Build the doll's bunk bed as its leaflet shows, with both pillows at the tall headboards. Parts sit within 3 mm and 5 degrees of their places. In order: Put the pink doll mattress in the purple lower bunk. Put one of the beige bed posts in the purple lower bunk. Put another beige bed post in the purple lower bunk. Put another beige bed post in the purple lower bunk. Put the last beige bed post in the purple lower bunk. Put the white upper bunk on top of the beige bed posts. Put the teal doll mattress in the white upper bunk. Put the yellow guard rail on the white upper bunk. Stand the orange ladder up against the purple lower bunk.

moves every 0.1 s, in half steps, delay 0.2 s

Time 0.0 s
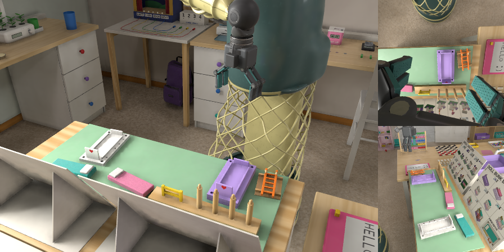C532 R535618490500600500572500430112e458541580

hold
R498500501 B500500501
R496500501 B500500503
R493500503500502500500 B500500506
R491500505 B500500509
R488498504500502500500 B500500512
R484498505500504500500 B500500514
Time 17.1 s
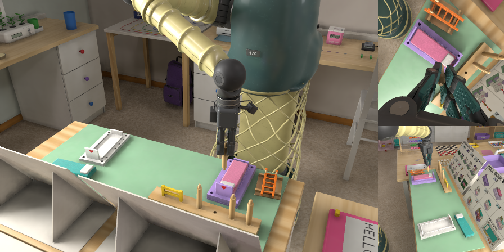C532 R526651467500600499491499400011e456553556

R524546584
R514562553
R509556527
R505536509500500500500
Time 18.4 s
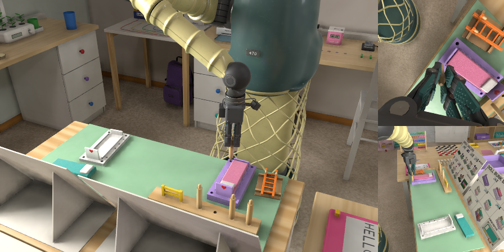C532 R535666494500600500491500400011e451552561

R501510502
R500510500
R500512500
R500512500
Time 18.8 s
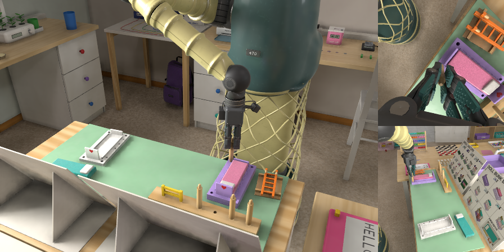C532 R535668494500600500491500400011e452553560

R500508500
hold
hold
R500500500500500500525
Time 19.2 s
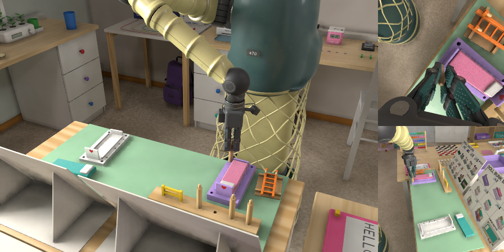C532 R535670494500600500491500400011e452554560

hold
hold
hold
hold
R503490500
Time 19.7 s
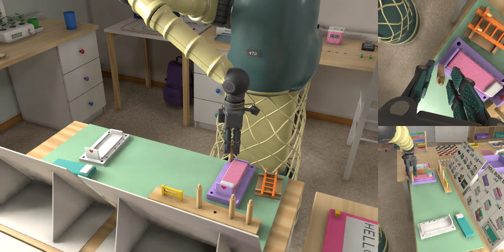C532 R534670494500600500491500400036e452554560

R503478500
R500456497
R499434496500502500500
R498438478500506500500
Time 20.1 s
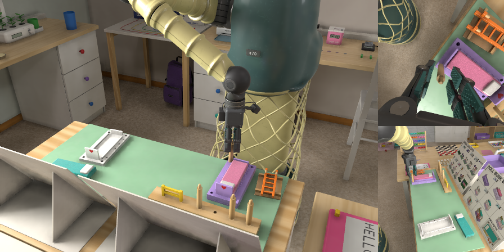C532 R535668494500600500491500400036e452553560

R496462454500514500504
R493484421500524500500
R490496392500532500500
R488500374501538502500
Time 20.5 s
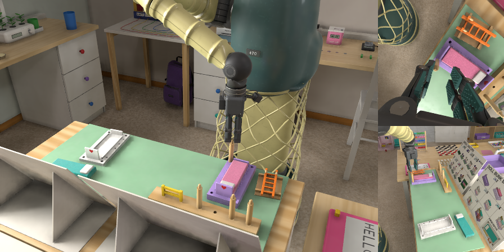C532 R534656489500600499485499401036e452548562

R489500362500542500500
R488500358498544501500
R486502362498544501500
R488506374498540501500
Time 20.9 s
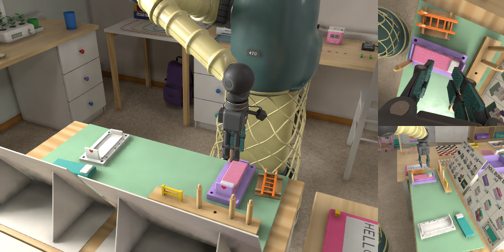C532 R531655462501600501459501409040e463554551

R490512395497532500500
R494514425496522501500
R496514457497514503500
R499510480
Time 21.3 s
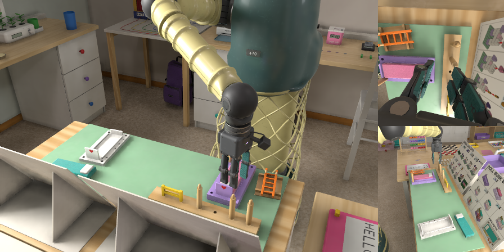C532 R529656435501600501434502425040e478564538

R499504493
hold
hold
R500502500
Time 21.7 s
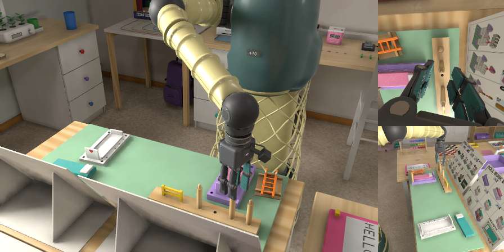C532 R528658429500600501429501429040e482568535

R500508500498502501500
R499516498
R500524500
R500532500
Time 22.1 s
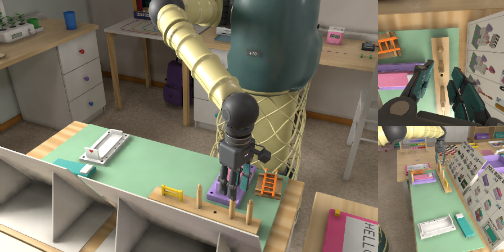C532 R528659429500600500429500430040e482568535

R500536500
R500538500
R500530500
R500520500
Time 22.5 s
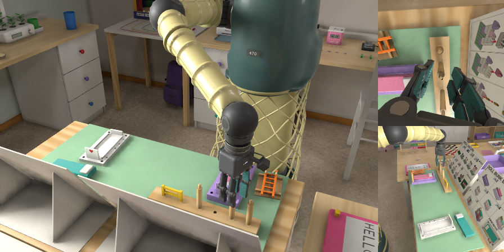C532 R528666429500600500429499430040e483572534

R500508500
hold
R500498500499500498460
R498500501
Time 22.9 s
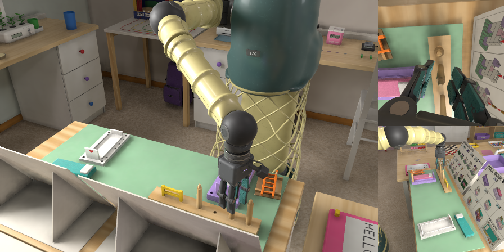C532 R528671429499600500429499430040e483575534

R498500501500500500500
hold
hold
hold
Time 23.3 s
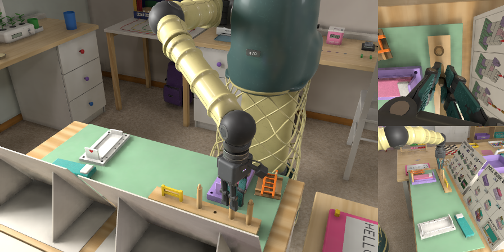C532 R528671429500600499429499430011e482575534

hold
hold
R500486500
R501468502
R505440509e496458511
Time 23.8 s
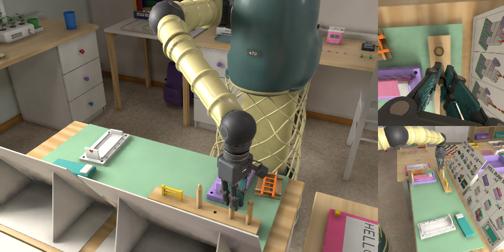C532 R528671429500600499429499430011e482575534

R510424522e491442518
R520438548e480438526
R530464576
R542486603
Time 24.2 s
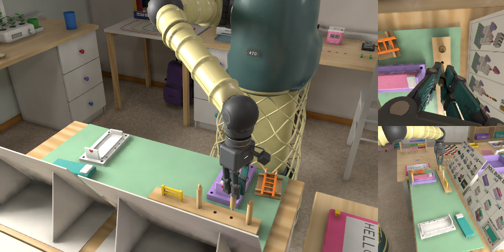C532 R529659431500600499429499430011e481566536

R551496624
R555500633
R555502633
R551506624
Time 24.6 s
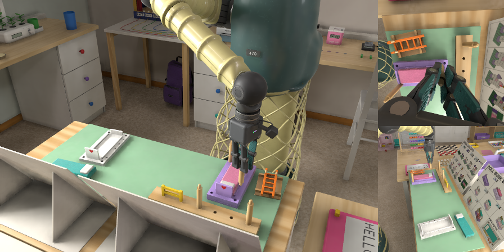C532 R538655453500600498429498430011e473553545

R544512609
R533532579e502486506
R522550549
R512548524
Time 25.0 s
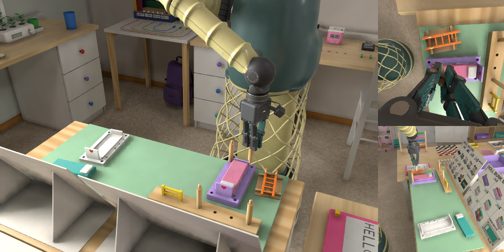C532 R548655477500600498429498430011e470543552

R503534507
R501514502
hold
hold
